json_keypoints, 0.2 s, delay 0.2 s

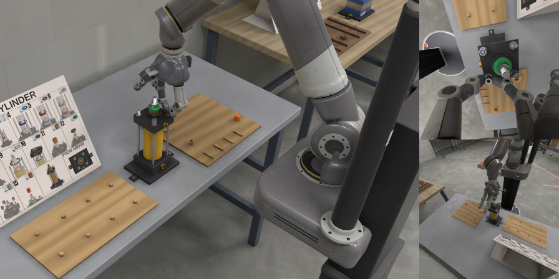R 560 1 220, 0 0 -100, 97 -23 0, 12, tips 0 -20 176, 30 124 157, 0 15 178, -30 119 162. Base. Camera -253 967 1101, 44 -65 -62, -78 -62 10
{"arm": {"points": [560.1, 1.0, 340.5, 544.1, 4.2, 220.5, 575.0, -3.0, 220.4], "thumb": [0.0, -19.7, 175.8], "index": [30.3, 123.7, 157.5], "middle": [0.0, 15.4, 178.0], "ring": [-30.3, 119.5, 161.6]}, "base": [0.0, 0.0, 0.000]}

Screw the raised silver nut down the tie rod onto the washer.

{"arm": {"points": [559.9, 0.0, 340.4, 550.9, 5.5, 220.5, 567.8, -5.3, 220.4], "thumb": [0.0, -9.1, 172.0], "index": [30.3, 119.2, 161.6], "middle": [0.0, -0.7, 171.3], "ring": [-30.3, 118.7, 161.4]}}
